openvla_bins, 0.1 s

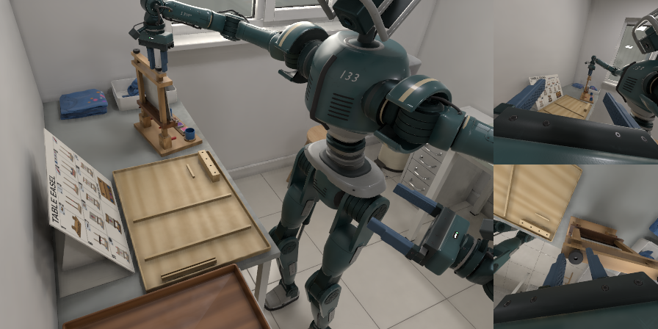R -309 -343 1264, -5 79 61, -91 -28 29, 38. L 253 75 638, -76 -53 38, 63 -44 64, 110. Base. Camera 876, 6 -79 -61

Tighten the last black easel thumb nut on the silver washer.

128 128 128 128 128 128 89 128 128 128 128 128 128 255 128 128 128
